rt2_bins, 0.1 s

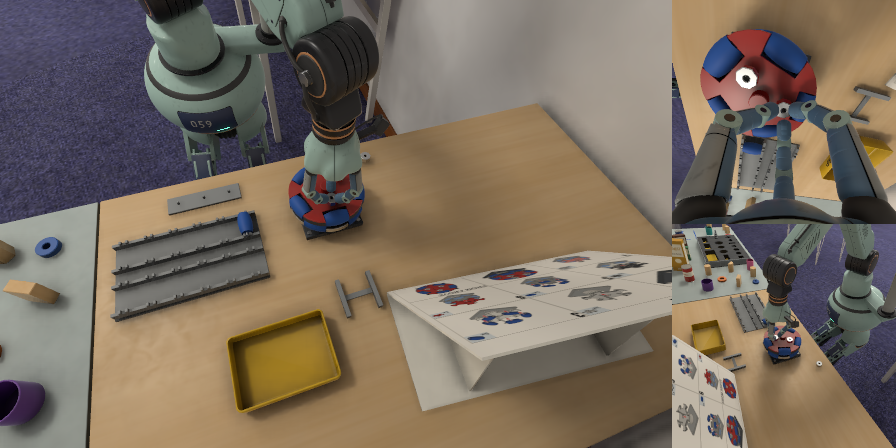R 458 278 102, 0 0 -100, 99 -11 0, 14, tips 0 -15 147, 13 7 146, -13 7 147. Base. Camera 791 215 572, -49 11 -86, 17 98 3

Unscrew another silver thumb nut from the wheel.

0 128 128 128 128 128 82 229 128 128 128 128 128 128 128 128 128 128 128 128
